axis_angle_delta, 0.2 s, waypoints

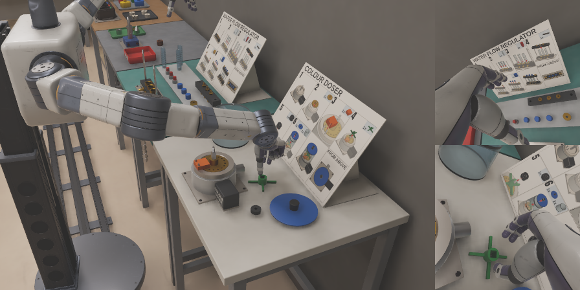R 632 -300 69, 0 0 -100, 57 82 0, 44, tips 15 17 124, 24 76 125, 6 77 126, -10 40 66, -21 39 60. L 478 277 384, 0 0 -100, -86 -52 0, 96, tips 15 12 123, 21 -106 124, 4 -106 125, -13 -107 122, -28 -104 102. Base. Camera 289 -1259 809, 17 82 -55, 98 -21 0

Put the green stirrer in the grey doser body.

right position: -0.1 0.0 -1.3; rotation: -0.36 -0.65 0.67 0.1; gripper: 3.5; thumb: 0.0 0.5 0.0; index: 0.0 -0.4 0.0; middle: 0.0 -0.6 -0.1; ring: 0.0 0.0 0.0; little: 0.1 0.0 -0.1
left position: 0.0 0.0 0.0
base: 0.0 0.0 0.0
